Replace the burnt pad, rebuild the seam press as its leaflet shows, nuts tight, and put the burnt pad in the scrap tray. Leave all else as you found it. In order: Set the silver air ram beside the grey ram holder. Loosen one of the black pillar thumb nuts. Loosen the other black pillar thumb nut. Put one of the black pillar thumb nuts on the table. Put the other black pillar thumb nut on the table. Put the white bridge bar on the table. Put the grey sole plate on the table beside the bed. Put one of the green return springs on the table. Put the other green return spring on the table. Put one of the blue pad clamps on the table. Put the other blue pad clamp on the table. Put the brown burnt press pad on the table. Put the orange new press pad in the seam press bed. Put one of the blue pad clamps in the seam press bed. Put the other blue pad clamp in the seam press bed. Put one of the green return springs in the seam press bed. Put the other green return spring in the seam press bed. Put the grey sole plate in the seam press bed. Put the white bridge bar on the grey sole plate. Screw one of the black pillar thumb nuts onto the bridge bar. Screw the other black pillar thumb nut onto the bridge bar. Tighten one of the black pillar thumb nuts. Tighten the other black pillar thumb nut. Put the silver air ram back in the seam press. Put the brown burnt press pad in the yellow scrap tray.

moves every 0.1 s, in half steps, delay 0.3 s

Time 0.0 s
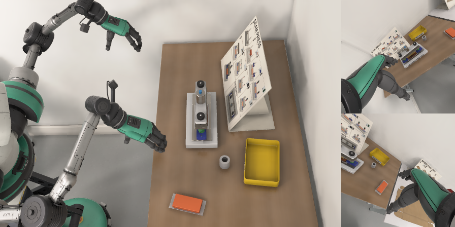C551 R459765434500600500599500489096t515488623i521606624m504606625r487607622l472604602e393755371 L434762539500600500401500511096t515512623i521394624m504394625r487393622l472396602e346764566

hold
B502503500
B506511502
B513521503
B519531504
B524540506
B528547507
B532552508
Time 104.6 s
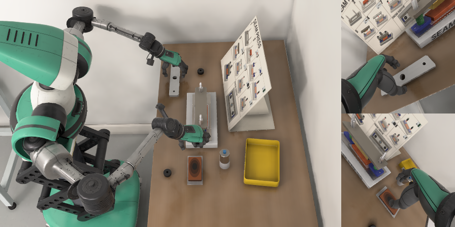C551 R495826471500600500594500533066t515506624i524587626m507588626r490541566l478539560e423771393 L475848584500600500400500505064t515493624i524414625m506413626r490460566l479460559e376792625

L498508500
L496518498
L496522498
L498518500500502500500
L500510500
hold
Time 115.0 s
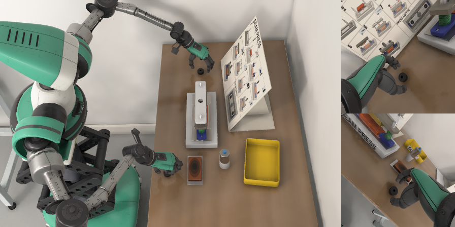C551 R468848458500600500598500521051t515514624i524580625m506580625r490540566l479539559e404780378 L506848592500600500405500530060t515491624i524415626m507415626r490460566l479461559e408768618

R502520496 L500518502e509494495
R498516498 L500512500e509494495
hold
R500500500
hold
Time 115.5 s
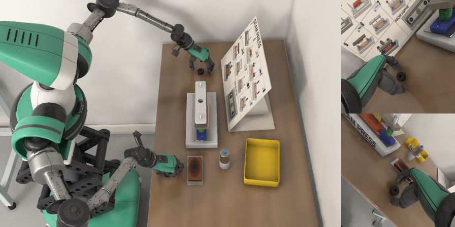C551 R469852457500600500598500521051t515514624i524580625m506580625r490540566l479539559e405781379 L506852593500600500405500530060t515491624i524415626m507415626r490460566l479461559e409767617

hold
Rt500506500i500494500m500495500 L500500502t500495500i500505500m499506500
R498498500t500511500i500489500m500489500 Lt500489500i500510500m499512500
Rt500512500i500488500m500488500 L500500502t500488500i500511500m500513500
Rt500510500i500488500m500488500 L500500502t500489500i500512500m500513500
Rt500509500i500495500m500495500 Lt500490500i500513500m500513500
Rt500497500i500500499m500495500 Lt500490500m500507500
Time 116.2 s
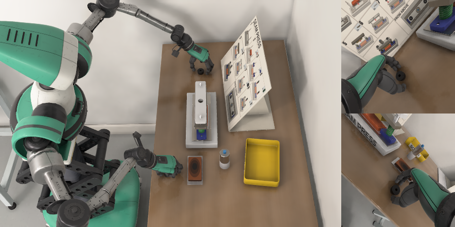C551 R468853457500600500598500521036t515521624i524572625m506572625r490540566l479539559e405782379 L506852593500600500405500530046t515484625i524422626m506424626r490460566l479461559e410767617

Rt501505499i499496499m500498499 Lt500494500i499507499m500503499
Rt501513496i499492498m500494497r500500497l500500498 Lt500494498i499504499m500504498r500500499
R498492500t501515496 L500494500t501486495i498507497m500508496r500500497l500500498
R500482504r500500497l501500497 L500484498t502482494i499508497m499509496l501500497
R511464513500496500500t501514497i499492498m500494498r500500497 L499464486t501486496i499507498m499507497r500500497
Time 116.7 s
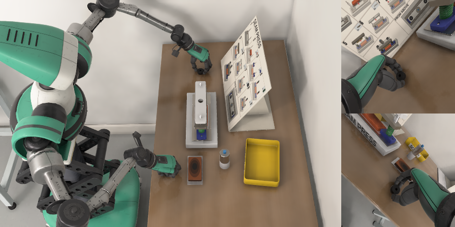C551 R468853457500600500598500521026t515524625i524566625m506565625r490540566l479539559e405782378 L506852593500600500405500530026t515476625i524434626m506435626r490460566l479461559e410767617

R524448526500490500500i499491498l501500498 L497450470500496500500r500500497l501499497
R536436546500482500500t501515497r500500497l500500498 L497440447500494500500r500500497
R545430560500478500500e551466533 L499434428500492500500t501485497r500500497l500500498
R550424563500476500500t502516496m499493498r500501497l500500498e554462541 L502432420500490500500t501483496i499509498m500508497r500500497l500500498
R550424561500476500500l500501498e550466543 L502432418500490502500t501481495i498510497m500509497l500500498
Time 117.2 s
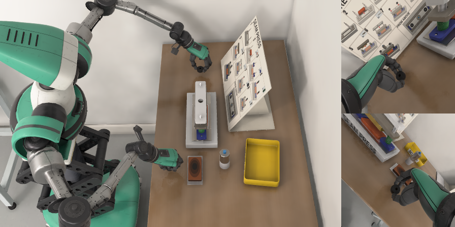C551 R471844461500600500597500526025t515525624i524566625m507565625r490540561l479539555e407779379 L506844589500600500404500528025t515475624i524435626m506436625r490460561l479460555e408764617

R550426563500476500500i498491497r500501498l500501498e550470549 L500430416500492502500r500499498l500499498
R552430565502476498500t502517495r500501498e546472549 L498430415500492500500
R554432567502474498500t502518495i498490497m500492497l500501499 L498428417500490500500r499499498l500499499
R554440567500474500500t503519494i498489497r500501499l500501499 L498434417500490500500
R558454570500474500500t503520494r499501499 L500446416500490500500
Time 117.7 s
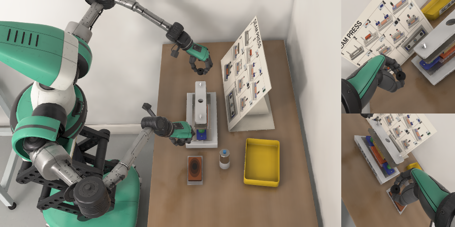C551 R485825478499600500588501547024t515526624i524565625m506565625r490541558l479540552e421771390 L506826567500600500402500520024t515475624i524435626m506436625r490459558l479460552e411752612

R558474570502474498500r499501499l500501499 L498466417500492500500r500498499l500499499
R549492557502480498500m500491497 L498484434500494500500e525486468
R534502539500486498500 L498496456500494500500e522504484
R516502520 L498500478e513508495
R503500506 L499500494498500500500
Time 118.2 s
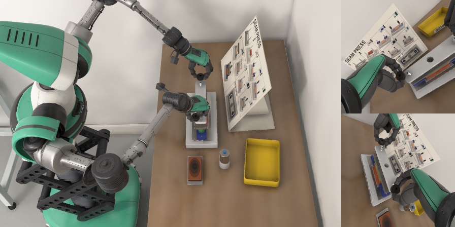C551 R500813496499600500575500566024t516526624i524566625m506565625r490542556l478542551e433767408 L505813545500600501401500512024t515475624i523435626m506436625r490458556l478458551e416740601

L498500500
hold
hold
Rt501519495r500501500
R500500500
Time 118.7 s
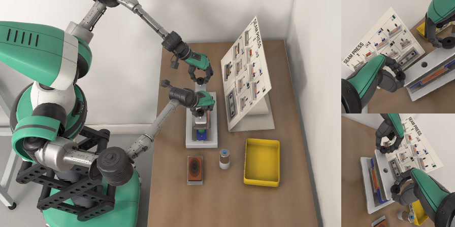C551 R503813500500600500572500570024t516526624i524566625m506565625r490542556l478542551e436768414 L505813541500600500400500510024t515475624i523435626m506436625r490457556l478458551e419741599

R500500500 L500498502
hold
R500500498
hold
hold
R498504500502500500500 L500504500502500500500
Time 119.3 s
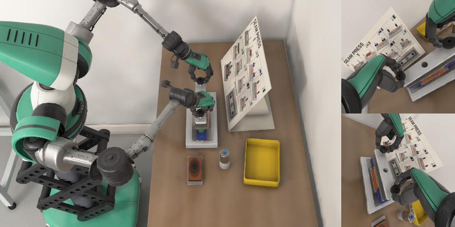C551 R503813500500600500572500569024t515526624i523566625m506564625r490543556l478542551e436768414 L505813541500600500401500510024t515475624i523435626m506436625r490457556l478458551e419741599

R498508500504504498500 L498510502502502498500
R500510498504514498500 L498512502502512498500
R500506500502526498500 L498510502500524498500
R500504500500532500500 L500506502500532500500
R498504502500534500500 L500506502500536500500
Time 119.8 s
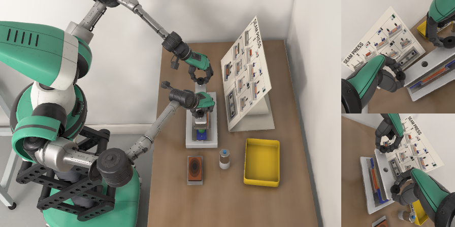C551 R503815499500600502573499569024t515526624i523566625m506564625r490543556l478542551e436768413 L505814542500600501401500511024t515475624i523435626m506436625r490457556l478458551e419741599

R500504500500534500500 L500508500500536500500
R500504500500532500500 L500506500500534500500
R500502500500520500500 L500504502500520500500
L500500502498508500500
hold
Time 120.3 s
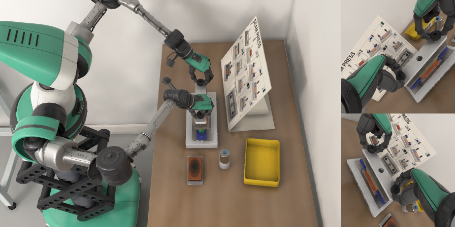C551 R503816499501600503589498546024t515526624i523566625m506564625r490543556l478542551e436766414 L505816542501600501407500538024t515474624i523435626m506436626r490457556l478458551e418746603

hold
hold
hold
R498500502
hold
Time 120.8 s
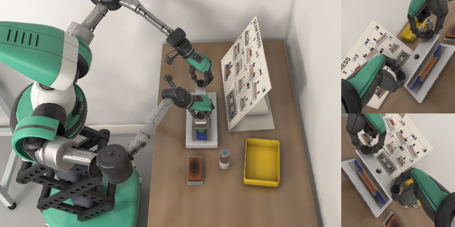C551 R504817499501600502593498538024t515526624i523565625m506564625r490543556l478542551e436765415 L505817542501600500411501547024t515474624i524434626m506436626r490457556l478458551e418749604

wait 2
R498500502t500510498i500495499m500496499 L498500500t500491498i500505499m500505498
R496502502t501500500i500499500m500499500 Lt500499500i500501500m500501500
R488504499498500502500t500499500i500501500m500501500 L489502505500500502500t500501500i500499500m500499500
R477506492496500504500t501498500i499502500m500501500 L477506506t500501500i499498500m500498500
R471508469t500497500i499501499m500501499 L454506496t500502500i499499500m500499500
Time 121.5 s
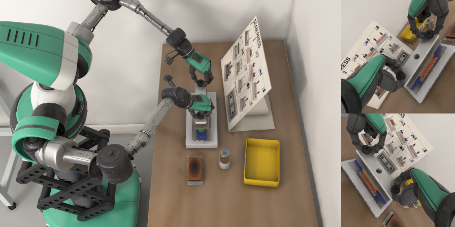C551 R503817499501600502593498538025t515525624i524566626m507565626r490543556l478542551e436765415 L505817542501600500411501546025t515475624i524434626m506436626r490457556l478458551e418749604

R469508447t500497500i499499499m500499499 L435506482t500503500i499500499m500500499
R467508445t500492500i499499499m500504498r500498503l500499503 L433508482502500504500t500508500i500498498m501499497r500502504l500501503
R466506461t500490500i498495499m500511499r500497504 L446506495t500511500i500492499m501504496r500501504
R462500496t500493500i500493499m500509500r500498507l501498506 L470506521t500508500i500492500m500508496r500502507l501502506
R468496523i500499499l501499503 L492502543m499505497l500501503
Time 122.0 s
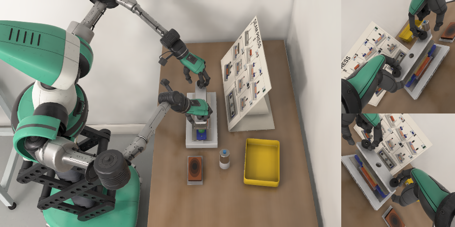C551 R500817493501600501593499537040t515522624i524585626m506569626r490543556l478542551e434765409 L498817540502600500412502547041t515477624i523429626m506414628r490457556l478458551e415748607

R474500546r500499503l500500503 L513504555r500500503l500500503
R482504559i502503500r500500502l500500502 L531506559m498500500r500500502l500500502
R494506560i502505501r500500502 L542510548m498495502r500500502
R505510555m502508502r500500502e520494544 L545508532m499495502
R523512530m502511502l501500501 L539508508i500490501m500497502r500500502l501500501
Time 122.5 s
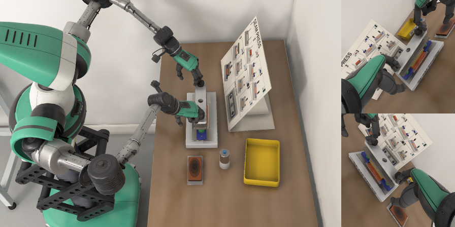C551 R491817494501600501593499537047t515514624i523576624m505576625r490540563l478540557e432765406 L493817547501600500412501547047t515486624i524422625m507426622r490459563l478460557e409750612

R534508505m501511502r500500501 L528506483i501490501
R532500477 L506500460i501494500
R526496456l500499501 L485496450i500498500l500501501
R520498440m498500500 L467498445
R506500436m497493499 L457498450i502508500
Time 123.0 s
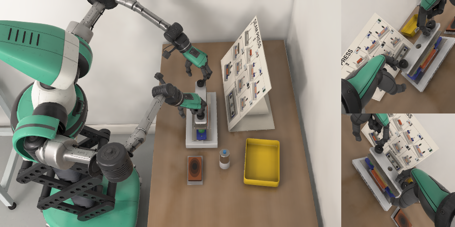C551 R495819503500600500592500538051t515514624i524580625m508581625r490540566l479540559e436764415 L502818551500600500411499546052t515486624i523419626m506420625r490459566l479460559e413751610

R491500445i497494500m498491499 L453500467i501511500m502505500
R476500462i496486500 L455500488m502513499
R464498495i498485500 L470500519i500502500m500516498
R466496523i499490499 L488500543m499514498
R474500546i501498500 L513502557m499509498
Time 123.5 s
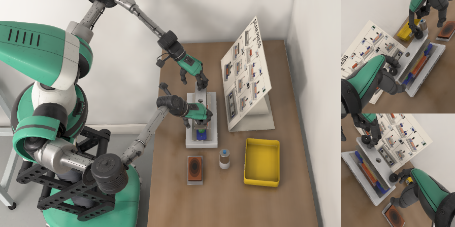C551 R498819490500600501593500538056t515514624i524588625m506581625r490540566l478539560e432765407 L495818540500600501411500546057t515487624i524420625m507410626r490459566l479461560e414747607

R483504555i501502500 L532506563m497505499
R495506558i501504501 L540510550m498497501
R503510557i501504500m504506501 L543510534i499494501m499495502
R521512534m502512503 L541508510i499490501m500494502
R533510507i500502500m502512503 L530506485i500489501m500494501
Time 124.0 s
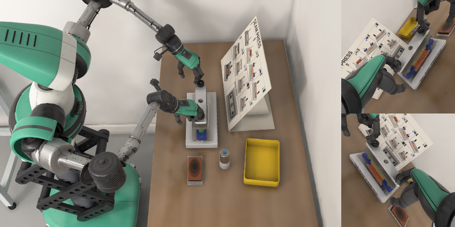C551 R490817496501600501593499537045t515514624i523576625m503572623r490540566l478539560e433764408 L495817549501600500412500547044t515487624i524428625m507428623r490459566l479461560e409750612

R532500477m501506501 L506500458i500496500
R526500454 L485498446i501499500
R524502438 L469498443i502501500e505488490
R512504433m498494499 L459498450i503509500
R496502441i498494500m497492499 L453500467i501511500
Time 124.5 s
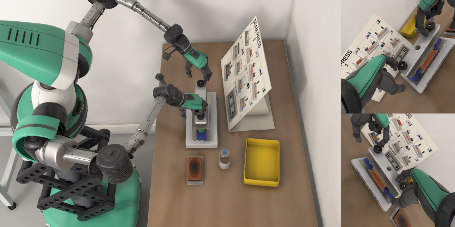C551 R496819502500600501592500539054t515514624i524580625m510586626r490540566l478539560e436765414 L502819549500600501411500546054t515486624i521414626m506420625r490459566l479461560e414749609

R478500462i497487500m498494499 L455500490m502513499
R466500495i499486500m498496500e491492487 L470500519i500501500m501515499
R466498521i499492500m500498500e500486504 L490500541m500513498
R472498544i500499500 L511500553m499509499
R479502556i501502500 L528502561
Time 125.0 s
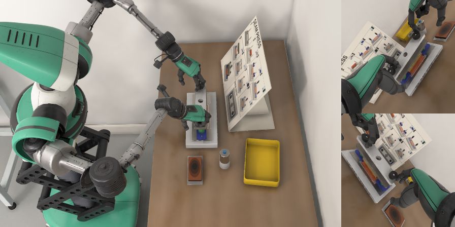C551 R496819489500600501593500538052t515514624i523580625m506581625r490540566l478539560e432766405 L493818540500600501411500546053t515487624i524421625m507417626r490459566l479461560e413747608

R490504559i502504500 L541508554m498497501
R503508557i501504500m502506501 L545510536i499495500m498494501
R523508534m502510502 L541510512i499490501m499494501
R537506508m501510502 L530508485i500489501m500495501
R546500484m501504501 L521500454i500491501m500496501
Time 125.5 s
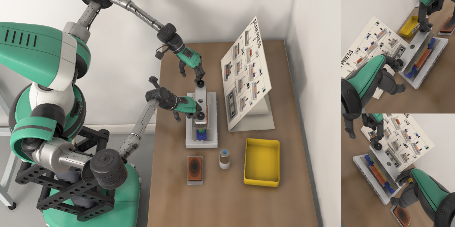C551 R490818500501600501593499537046t515514624i524577625m505572623r490540566l478539560e434764410 L497817551501600500412500547044t515487624i524429625m507427624r490459566l479461560e409751612

R549496471 L512498439
R535498475m499501500 L507500452i502496500m500499500
R513498489m499498500 Li501502500
Rm499497500 Li501504500
R500498504
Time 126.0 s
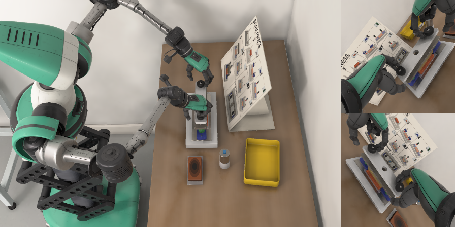C551 R500819500500600500593500538052t515514624i524580625m507583626r490540566l478539560e436765415 L503819543500600501411499546053t515486624i523416626m506420625r490459566l479461560e417748606

hold
R500500498 Li500502499
R500500496
hold
R500500500
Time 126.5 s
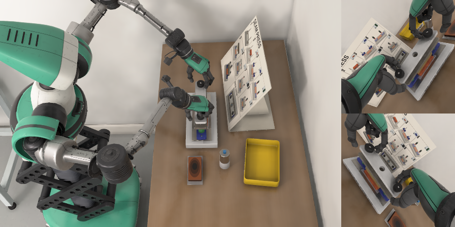C551 R501818499500600500593500538051t515514624i524580625m506580626r490540566l478539560e436765415 L503819543500600501411500546052t515487624i524419626m506420625r490459566l479461560e418748604

hold
hold
hold
R487498471 L471498489
R477498444 L446498481
R473498443 L441498484
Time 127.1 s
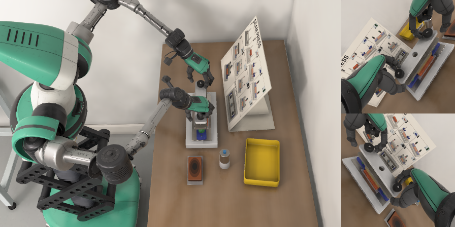C551 R501819499500600500593500538051t515514624i524580625m506580626r490540566l478539560e436765415 L503819543500600501411500546051t515487624i524420625m506420625r490459566l479461560e418748604

R471500463i498490500 L454500496m501509499
R466500495i499487500 L472500519m500514499
R468498521 L490500541m499513498
R472500546 L513500555m498511498
R480504558 L532502561m497507498
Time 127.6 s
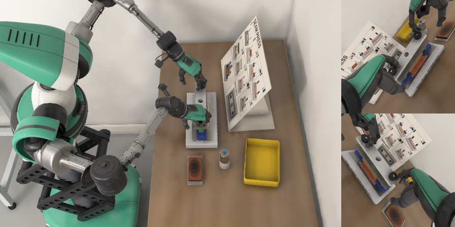C551 R497819489500600501593500538053t515514624i524583625m506580626r490540566l478539560e432766405 L494818540500600501412500547056t515487624i524420625m507412626r490459566l479461560e413746607

R494504560i501503501 L542506548m498499501
R505508557i501503501m502507501 L547508535i499494501m498497501
R523510534i501503500m502511502 L541508510i499489502m499495502
R533508507m502511502 L528506485i500489501m500495501
R536502477m501507501 L508500459i500493501m501496501
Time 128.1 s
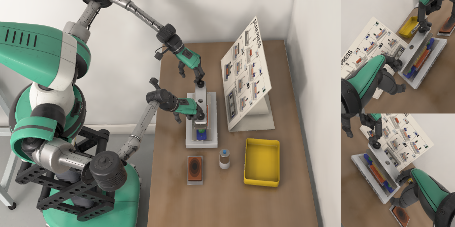C551 R490818498501600501593499537045t515514624i523577625m505571624r490540566l478539560e434765410 L496817550500600500412500547044t515487624i524429624m507427624r490459566l479461560e409750611

R532498457 L489498445500500500500i500495500
R530500439m499502500 L472498437
R524502436m498496499 L470500441i501505500
R527502466i498495500m498495499 L494502457i501506500
R527500511i498492500m499496500 L528500485i501505500m501508499
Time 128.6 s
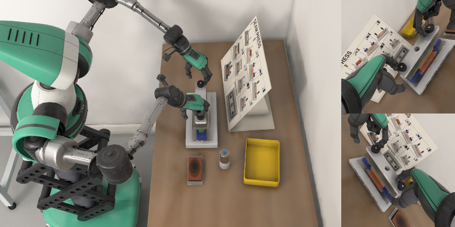C551 R498819500500600500592500539055t515514624i524580625m509588626r490540566l478539560e436766413 L501819547500600500411500546055t515486624i521411626m506421626r490459566l479461560e415748607

R507500557i499498500m499496500e521492550 L547502533
R479502576e518488548 L544504570i500502500m500501500
R463500551i500501500m500499500e506490521 L512502565m500499500
R461498508 L479498532
R474498473i501494500 L465496491
